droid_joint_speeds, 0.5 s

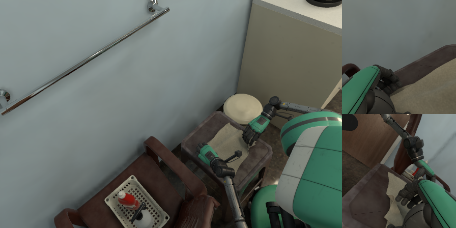R joints -40 18 49 107 -60 76 76, 218 -405 528, 26 31 -91, 67 62 40, 47, tips 15 16 125, 21 78 125, 4 78 126, -12 78 122, -27 81 109. L joints 68 -12 -88 67 9 -31 58, 451 -349 527, 3 -42 -90, -64 69 -34, 51, tips 15 -14 125, 21 -79 125, 4 -80 125, -12 -80 122, -27 -82 109. Torso joints 47. Camera 495 170 1611, 12 -57 -81, -99 -4 -12

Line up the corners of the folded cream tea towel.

[0.00, 0.00, 0.00, 0.00, 0.00, 0.00, 0.00, 0.40, 0.000, 0.000, 0.000, 0.000, 0.000, 0.000, 0.000, 0.000, 0.000, 0.000, 0.000, 0.000, 0.000, 0.000, 0.000, 0.04, -0.05, 0.00, -0.10, 0.06, 0.05, -0.03, 0.47, 0.000, -0.003, -0.002, 0.000, 0.000, 0.000, 0.000, 0.000, 0.000, 0.000, 0.000, 0.000, 0.000, 0.000, 0.000, 0.000]
